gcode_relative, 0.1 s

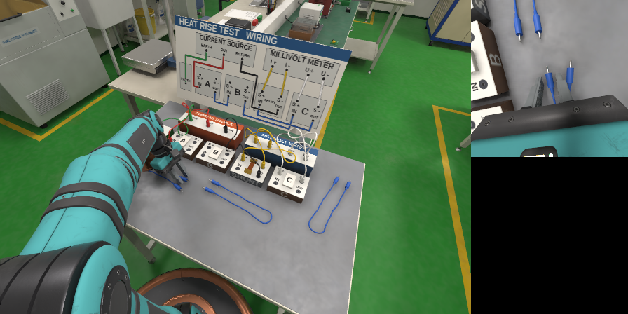R 488 110 815, -10 -41 -91, -97 25 0, 26. Camera 67 -167 1484, 64 13 -76, 21 -98 2

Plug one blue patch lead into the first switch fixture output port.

G91 G1 X0.0 Y0.0 Z0.0 A-0.2 B0.2 C0.0 S25.7
